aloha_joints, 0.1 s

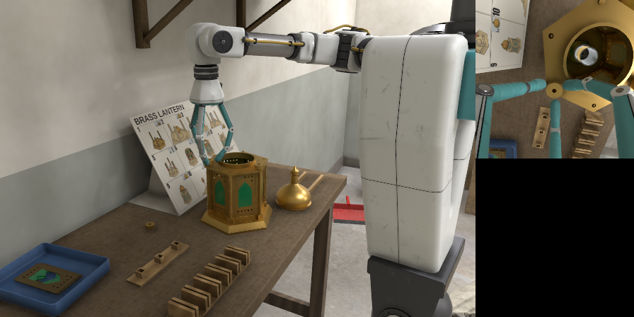R joints 92 47 -84 113 92 -95 -107, 555 -188 180, -1 0 -100, -99 14 1, 28, tips 0 -21 199, 16 11 199, -18 11 199. Torso joints 352. Base. Camera -82 499 511, 59 -74 -33, -79 -62 -1
[1.599, 0.829, -1.472, 1.965, 1.602, -1.661, -1.865, 0.16, 0.000, -0.021, 0.199, 0.016, 0.011, 0.199, -0.018, 0.011, 0.199, 0.352, 0.000, 0.000, 0.000]

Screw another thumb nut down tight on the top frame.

[1.593, 0.832, -1.468, 1.972, 1.592, -1.661, -2.460, 0.17, 0.000, -0.021, 0.199, 0.018, 0.011, 0.199, -0.017, 0.012, 0.199, 0.351, 0.000, 0.000, 0.000]
